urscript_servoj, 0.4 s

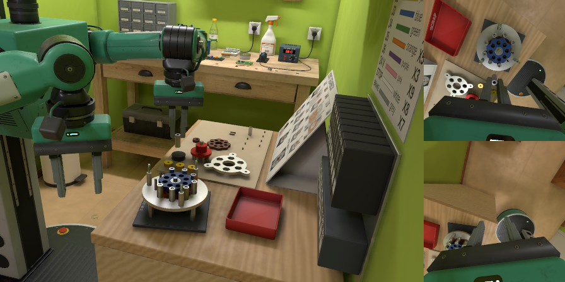R joints 89 78 -71 117 -82 106 -79, 461 -432 183, 0 0 -100, -88 -48 0, 46. L joints 96 -1 -82 80 95 -99 10, 541 -141 181, 0 0 -100, -95 -31 0, 13. Torso joints 523. Camera 766 -878 503, -17 90 -41, 98 21 6
servoj([1.5592, 1.3684, -1.2431, 2.0340, -1.4321, 1.8521, -1.3864]) # right
rq_move(148) # right
servoj([1.6839, -0.0247, -1.4259, 1.3919, 1.6563, -1.7306, 0.1752]) # left
rq_move(225) # left
set_torso([0.523])

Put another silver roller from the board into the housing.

servoj([1.5563, 1.3687, -1.2449, 2.0356, -1.4344, 1.8485, -1.3859]) # right
servoj([1.6730, -0.1824, -1.4274, 1.2740, 1.6326, -1.7125, 0.2209]) # left
rq_move(233) # left
set_torso([0.524])
